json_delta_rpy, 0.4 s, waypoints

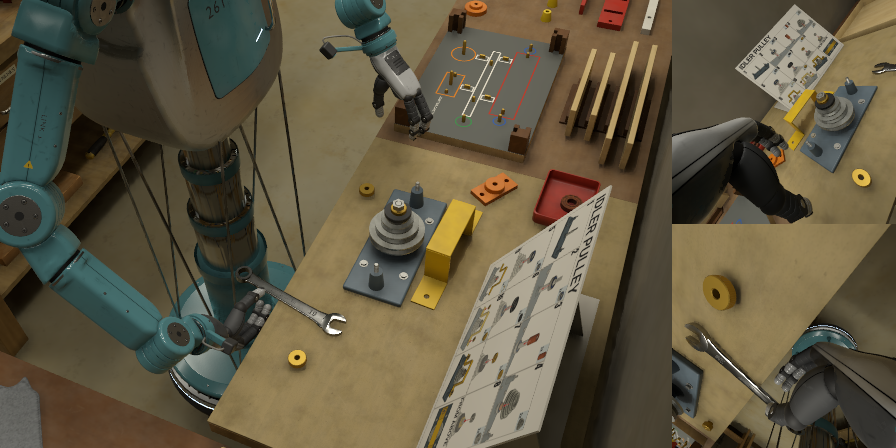R 266 -281 862, 18 98 0, 0 0 -100, 27, tips 15 26 124, 24 68 125, 7 68 125. L 381 91 1013, 0 0 -100, -94 34 0, 72, tips 15 -3 124, 24 -90 125, 6 -90 125. Base. Camera 728 -898 1899, -30 60 -74, 92 40 -4

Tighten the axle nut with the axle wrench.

{"right": {"position": {"x": 3.5, "y": 26.2, "z": -0.2}, "rotation": {"roll": 0.2, "pitch": -0.1, "yaw": -0.5}, "thumb": {"thumb_x": 0.1, "thumb_y": -0.3, "thumb_z": 0.1}, "index": {"index_x": 0.0, "index_y": 0.3, "index_z": 0.0}, "middle": {"middle_x": 0.0, "middle_y": 0.2, "middle_z": 0.1}}, "left": {"position": {"x": 0.1, "y": 0.3, "z": 0.2}, "index": {"index_x": -0.3, "index_y": -0.5, "index_z": -0.4}, "middle": {"middle_x": 0.0, "middle_y": 0.2, "middle_z": 0.0}}, "base": {"forward": 0.2, "left": -0.3, "turn_left": 0.0}}
